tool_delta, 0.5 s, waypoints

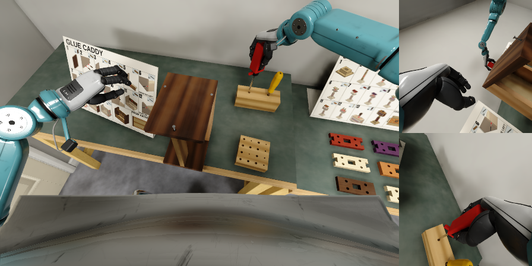R 217 439 531, 1 100 0, -35 1 94, 35, tips 16 21 124, 26 70 125, 5 73 125. L -207 354 328, 42 65 63, -62 72 -32, 21, tips 15 -29 124, 21 -64 126, 4 -65 125. Base. Head 0 62. Camera 1479, 0 88 47, 100 0 0

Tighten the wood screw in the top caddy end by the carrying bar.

R502497471500500498485t508548478i494469488m499483494 L500500500500500500501t500501500i500500500m500500500 B500500500
